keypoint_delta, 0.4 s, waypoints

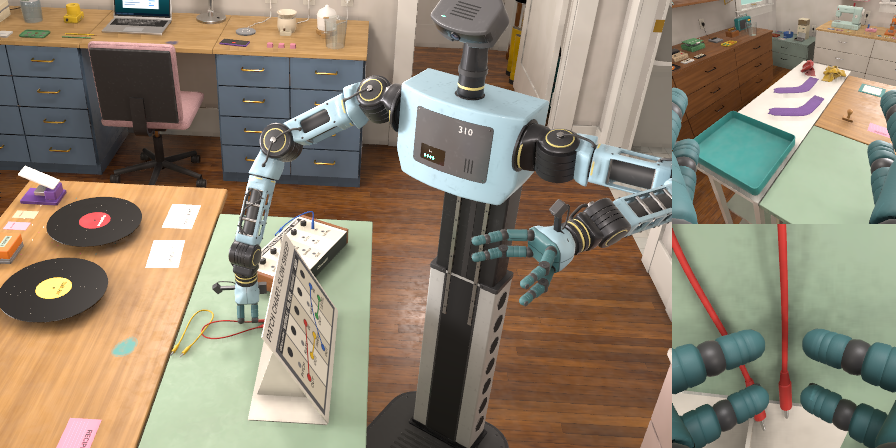R -209 1360 1609, 0 100 0, -11 0 99, 18, tips 19 -17 109, 19 17 109, -19 17 109, -19 -17 109. L 298 743 1022, -88 15 -44, -45 0 89, 112, tips 19 66 131, 19 -66 131, -19 -66 131, -19 66 131. Base. Camera 1374, 1 54 84, 100 -2 0

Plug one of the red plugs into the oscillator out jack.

R505520501498499494499499503t500500500i500500500m500500500r500499501 L500500500500500500500500500 B500500500
